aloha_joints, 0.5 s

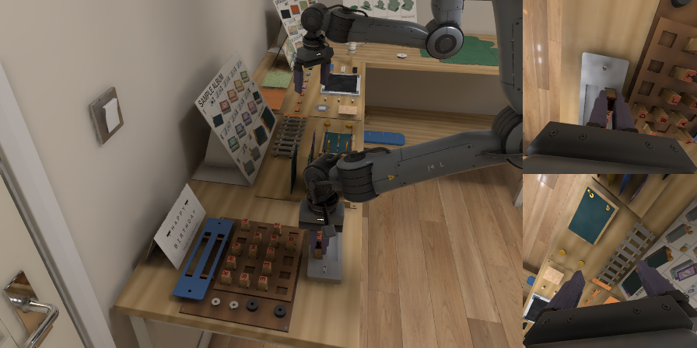R joints -15 4 -1 117 15 -102 32, 340 -272 210, 0 0 -100, 71 71 0, 94. L joints -24 9 2 97 -28 -70 -59, 257 274 44, 0 0 -100, 100 4 0, 15. Torso joints 771. Base. Camera 238 953 735, 18 -79 -58, -98 -20 -2
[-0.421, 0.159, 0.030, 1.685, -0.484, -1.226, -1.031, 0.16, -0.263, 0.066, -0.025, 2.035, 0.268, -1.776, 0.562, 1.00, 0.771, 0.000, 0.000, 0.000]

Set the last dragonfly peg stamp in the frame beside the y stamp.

[-0.413, 0.169, 0.013, 1.661, -0.469, -1.208, -1.030, 0.00, -0.263, 0.066, -0.025, 2.035, 0.268, -1.777, 0.562, 1.00, 0.771, 0.000, 0.000, 0.000]
